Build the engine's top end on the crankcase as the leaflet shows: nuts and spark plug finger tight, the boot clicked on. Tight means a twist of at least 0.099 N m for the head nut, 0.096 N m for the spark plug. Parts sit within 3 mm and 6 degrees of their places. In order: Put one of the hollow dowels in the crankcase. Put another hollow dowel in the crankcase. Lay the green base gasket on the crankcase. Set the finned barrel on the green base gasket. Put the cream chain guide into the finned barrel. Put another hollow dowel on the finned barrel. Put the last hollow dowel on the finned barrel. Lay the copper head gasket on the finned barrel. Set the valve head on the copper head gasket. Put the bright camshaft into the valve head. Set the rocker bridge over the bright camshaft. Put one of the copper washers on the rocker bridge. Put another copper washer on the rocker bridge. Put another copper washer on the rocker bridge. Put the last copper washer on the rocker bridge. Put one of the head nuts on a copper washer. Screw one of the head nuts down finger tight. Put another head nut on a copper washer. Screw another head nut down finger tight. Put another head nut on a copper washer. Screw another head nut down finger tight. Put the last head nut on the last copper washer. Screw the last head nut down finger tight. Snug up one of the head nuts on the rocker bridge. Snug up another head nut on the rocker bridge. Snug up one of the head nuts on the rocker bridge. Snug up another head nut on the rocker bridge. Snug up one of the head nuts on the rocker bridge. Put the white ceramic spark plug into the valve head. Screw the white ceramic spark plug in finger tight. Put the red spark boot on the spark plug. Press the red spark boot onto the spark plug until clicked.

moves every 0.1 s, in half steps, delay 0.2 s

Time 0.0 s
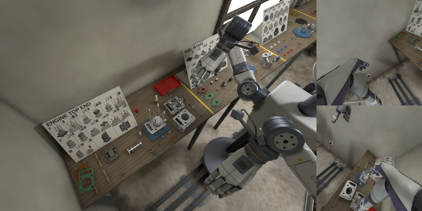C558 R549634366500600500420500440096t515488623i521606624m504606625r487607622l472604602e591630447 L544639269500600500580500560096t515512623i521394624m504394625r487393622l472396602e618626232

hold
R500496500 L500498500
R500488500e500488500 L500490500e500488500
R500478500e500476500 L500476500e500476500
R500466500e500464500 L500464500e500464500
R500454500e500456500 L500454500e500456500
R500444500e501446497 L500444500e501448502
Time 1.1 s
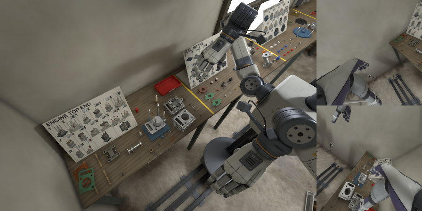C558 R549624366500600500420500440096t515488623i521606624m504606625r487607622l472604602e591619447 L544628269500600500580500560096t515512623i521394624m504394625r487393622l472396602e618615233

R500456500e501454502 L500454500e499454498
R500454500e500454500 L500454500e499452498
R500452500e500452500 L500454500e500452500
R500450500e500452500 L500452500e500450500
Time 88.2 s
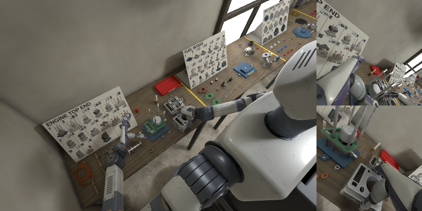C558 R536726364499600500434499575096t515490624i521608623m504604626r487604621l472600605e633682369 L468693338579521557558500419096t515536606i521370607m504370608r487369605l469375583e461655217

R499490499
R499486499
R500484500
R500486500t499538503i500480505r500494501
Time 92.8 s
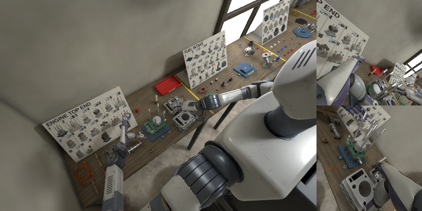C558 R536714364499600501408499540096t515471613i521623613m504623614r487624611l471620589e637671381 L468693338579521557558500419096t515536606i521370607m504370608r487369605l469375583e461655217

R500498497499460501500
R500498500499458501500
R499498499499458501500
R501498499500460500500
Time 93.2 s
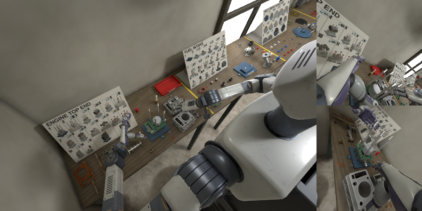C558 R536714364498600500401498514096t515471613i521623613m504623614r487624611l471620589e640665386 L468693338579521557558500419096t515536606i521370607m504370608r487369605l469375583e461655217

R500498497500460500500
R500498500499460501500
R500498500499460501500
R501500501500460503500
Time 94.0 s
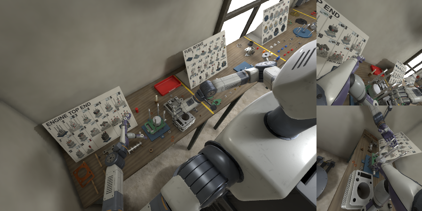C558 R536713363497600499408497460096t515471613i521623613m504623614r487624611l471620589e637653395 L468693338579521557558500419096t515536606i521370607m504370608r487369605l469375583e461655217

R501516501499464501500
R501532501499472501500
R503546500500484500500
R503550500
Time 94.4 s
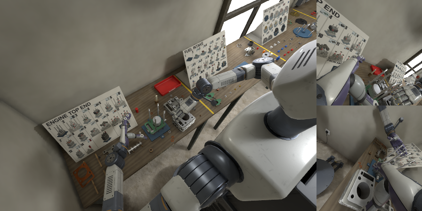C558 R536715363497600498421496439096t515471613i521623613m504623614r487624611l471620589e633649399 L468693338579521557558500419096t515536606i521370607m504370608r487369605l469375583e462655217

R503546497
R500532497
R501520499
R500508500
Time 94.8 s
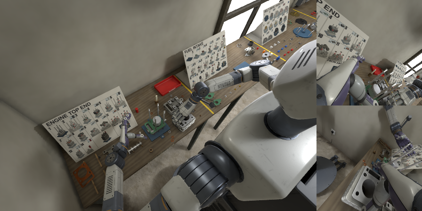C558 R536723363498600498424497435096t515471613i521623613m504623614r487624611l471620589e631653397 L468693338579521557558500419096t515536606i521370607m504370608r487369605l469375583e461655217

R499504501
R499502501
hold
hold
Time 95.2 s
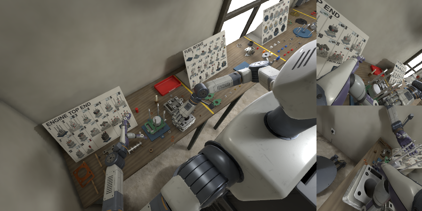C558 R536726363498600498424497435096t515471613i521623613m504623614r487624611l471620589e630654397 L468693338579521557558500419096t515536606i521370607m504370608r487369605l469375583e461655217

R500504500
R500506500
R500506500
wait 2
R500500500
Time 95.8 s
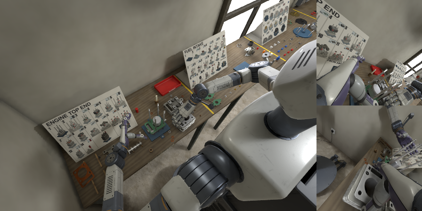C558 R536727363498600498424497435096t515471613i521623613m504623614r487624611l471620589e630654397 L468693338579521557558500419096t515536606i521370607m504370608r487369605l469375583e461655217

hold
Rt500504503i500495504m500495504r500494504l501497503
hold
Ri500495504m500495504r500495504l501497503
Rt500502501i500499501m500494504r500495503l500496504
Rt500502501m500494504r500495503l500496504
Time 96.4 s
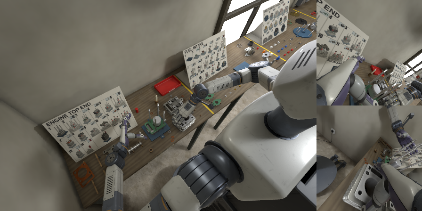C558 R536727363498600498424497435096t515474615i521619616m504619618r488619614l472617592e630654397 L468693338579521557558500419096t515536606i521370607m504370608r487369605l469375583e461655217

Rt500502501m500494503r500495503l500495504
Rt500503502m500494503r500496503l500495504
Rt500504502m500499500r500501500l500496503
Rt500504503r500501499l500496503
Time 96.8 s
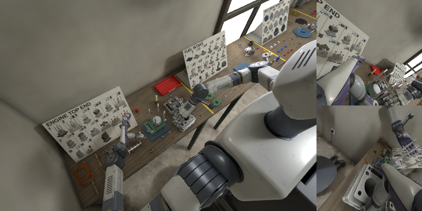C558 R536727363497600498424497435096t515476617i521619616m504614622r488614617l472613596e630654397 L468693338579521557558500419096t515536606i521370607m504370608r487369605l469375583e461655217

Rt500505502i500495502m500497501r500497501
Rt501510503i500492504m500493502r500497501l500496502
Rt501508502i500493503r500498501l500497502
Rt500510503i500493504m500492503r500498501l500497502
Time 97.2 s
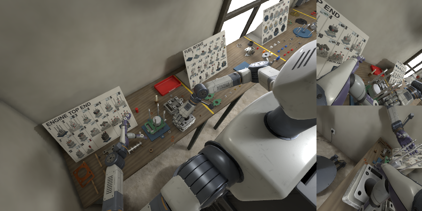C558 R536727363497600498424497435096t514480619i521618617m504613622r488614618l472609599e630654397 L468693338579521557558500419096t515536606i521370607m504370608r487369605l469375583e461655217

Rt500511503i500493503m500492502l500499501
Rt500512504i500492504m500492502r500498501l500498502
Rt500512504i500491504m500491502r500497501l500497502
hold
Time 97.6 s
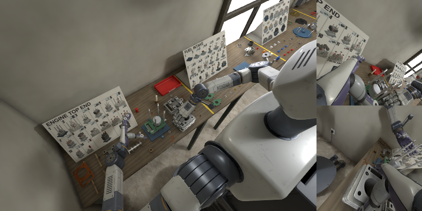C558 R536726363497600497424496435096t515482619i521616618m504612623r488613618l472609599e630654396 L468693338579521557558500419096t515536606i521370607m504370608r487369605l469375583e461655217

Rt500515504i500490504
R503500503
R503498503t500517505i500490504m500490502
R501492501t500518504i500489504r500497501
R501488501
R500484500t499520505m501489502
R497482500t498521505i500488505m501487502r500496501
Rt497522505
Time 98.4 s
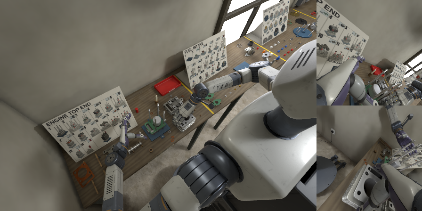C558 R536726363497600497424496435096t516482620i521615618m503612624r487613618l472607600e631654397 L468693338579521557558500419096t515536606i521370607m504370608r487369605l469375583e461655217

Rt497524504l500499501
R499490499t497525505i500488504
Rt497526504i500487504m500487501l500498501
hold
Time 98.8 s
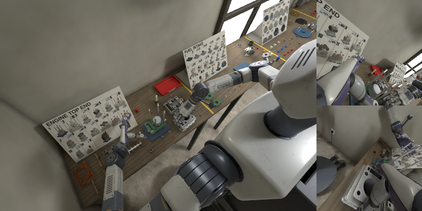C558 R536725363498600498424497435096t516482620i521615619m504611624r487612618l472606601e630654397 L468693338579521557558500419096t515536606i521370607m504370608r487369605l469375583e461655217

Rt496528505i500486505m500485502r501495502
R501490499t496528504i500485505m501484502l499502499
R501488499t496529504i500484505m501483502r501494502l499503498
R500482500t496531504r501493502
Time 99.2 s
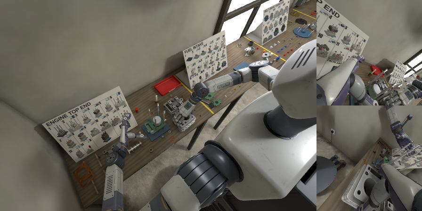C558 R536725363498600498424497435096t516483620i521615618m504612623r487613618l472603603e630653397 L468693338579521557558500419096t515536606i521370607m504370608r487369605l469375583e461655217

R500474500
R500474500
R499480499
Rt495530503i500483506m500482502
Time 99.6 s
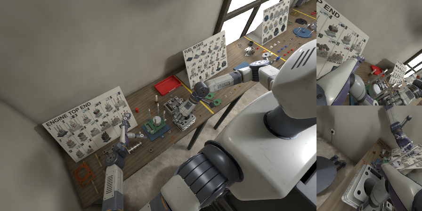C558 R536723363498600498424497435096t516483621i521615618m504613623r488613618l472603603e631653397 L468693338579521557558500419096t515536606i521370607m504370608r487369605l469375583e461655217

hold
R501492499
hold
hold
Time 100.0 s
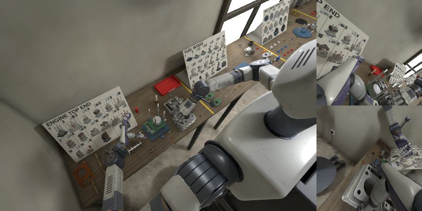C558 R536721363498600498424497435096t516484621i521616618m504613623r488614618l472603603e631652398 L468693338579521557558500419096t515536606i521370607m504370608r487369605l469375583e461655217

Rt494529503i500481506m500480503r501491503l500502499
hold
hold
Rt494528503l500499501
hold
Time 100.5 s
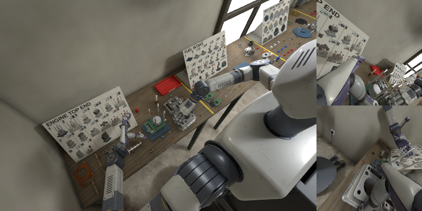C558 R536721363498600498424497435096t515484621i521616618m504613623r488614618l472605602e631652398 L468693338579521557558500419096t515536606i521370607m504370608r487369605l469375583e461655217

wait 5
Rt494527503i500483506r501490503
hold
hold
hold
R500488500
R499480501
R497470500
R497462500
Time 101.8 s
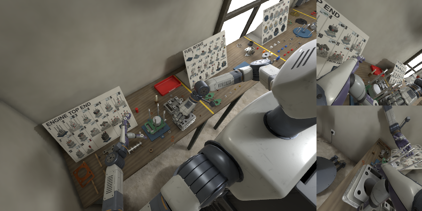C558 R536721363498600498424497435096t515484621i521616618m504613623r488614618l472604603e631652398 L468693338579521557558500419096t515536606i521370607m504370608r487369605l469375583e461655217

R496454501501502501500t493526503
R494444503e501476513
R493434501500502503500e500472514
R492428500499502501500e498470513
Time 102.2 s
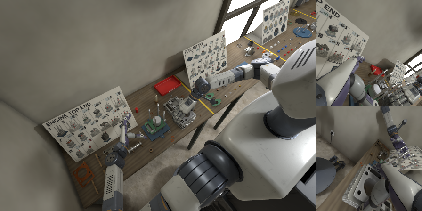C558 R535714364497600498423497436096t514484621i521615618m504613623r488614618l472604603e631650399 L468693338579521557558500419096t515536606i521370607m504370608r487369605l469375583e461655217

R492422500e498470513
R490414498500502500500t495526503e494468514
R490412501501504501500e494468514
R489410500e494466514
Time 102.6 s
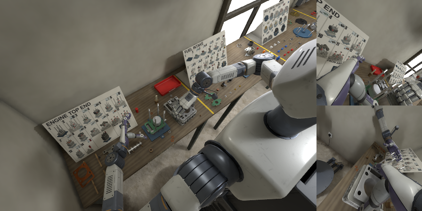C558 R534702364497600497423496437096t513483620i521615618m504613623r488614618l472604603e631645401 L468693338579521557558500419096t515536606i521370607m504370608r487369605l469375583e461655217

R492414500e493466513
R492414500500502500500t496525503i500484505r501489503l499499501e490466515
R489414497499502501500e486466514
R485414495e480466514
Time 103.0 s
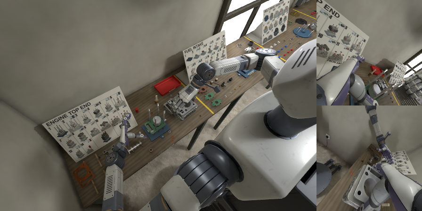C558 R532686364496600498422495438096t513483621i521615618m504613623r488614618l472604603e630639403 L468693338579521557558500419096t515536606i521370607m504370608r487369605l469375583e462655217

R475416494500502503500e469466513
R463424494501502501500e456470515
R448436489e439478514
R437450486500502500500e426482510
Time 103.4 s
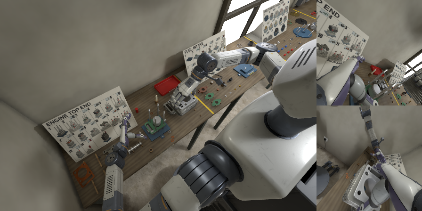C558 R528672363495600497421494439096t514483621i521615618m504613624r488613618l472603603e626633406 L468693338579521557558500419096t515536606i521370607m504370608r487369605l469375583e462655217

R427468481e419490505
R423482480e418494501
R423492477t496524503i500485505e417498497
R427496476e421500493
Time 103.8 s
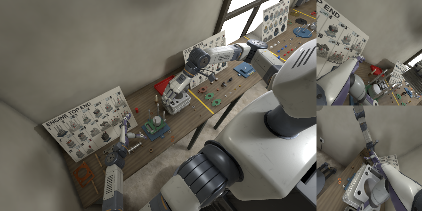C558 R518664361495600497420494440096t514483621i521615618m504613624r488613618l472603603e613630408 L468693338579521557558500419096t515536606i521370607m504370608r487369605l469375583e462655217

R430494476e427498490
R437496477e434498489
R442498480e441498487
R451502486m500480502r501489504l501500500e452500488
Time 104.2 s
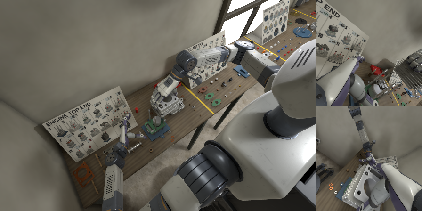C558 R502665357495600497420495440096t515483621i521615618m504613624r488613618l472603603e598630406 L468693338579521557558500419096t515536606i521370607m504370608r487369605l469375583e462655217

R461502491e463500488
R470502492e472502491
R482498493r501488504e483500494
R490496493e489500497
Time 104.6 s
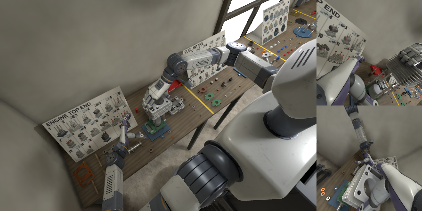C558 R492666354495600497420495440096t515483621i521615618m504613624r488613618l472603603e588631404 L468693338579521557558500419096t515536606i521370607m504370608r487369605l469375583e462655217

R496494498r501487504l499502499e496498498
R499494499e499498501
Re499496501
Rl500499501
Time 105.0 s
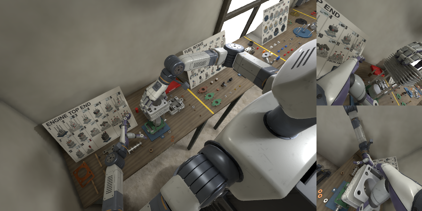C558 R490667353495600497420495440096t515483621i521615618m504612624r488613619l472603603e585631403 L468693338579521557558500419096t515536606i521370607m504370608r487369605l469375583e462655217

hold
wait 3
R503492497
hold
hold
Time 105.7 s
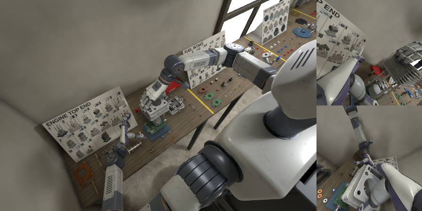C558 R490667354495600497420494440096t515483621i521615618m504612624r488613619l472603603e585631403 L468693338579521557558500419096t515536606i521370607m504370608r487369605l469375583e461655217

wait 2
R503492497
R503494497503500500500
R504496496
R503496497
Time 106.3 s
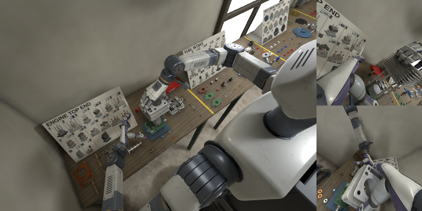C558 R490667353495600497420494440096t515483621i521615618m504612624r488613619l472603603e585631403 L468693338579521557558500419096t515536606i521370607m504370608r487369605l469375583e461655217

R502496496
R502496496503502500500
hold
hold
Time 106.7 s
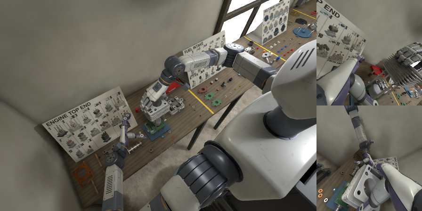C558 R491668353495600499420495440096t515483621i521615618m504612624r488613619l472603603e585631403 L468693338579521557558500419096t515536606i521370607m504370608r487369605l469375583e461655217

hold
R501492501
R501494501
R500494503t494525503i501486505m501479503r501486504
hold
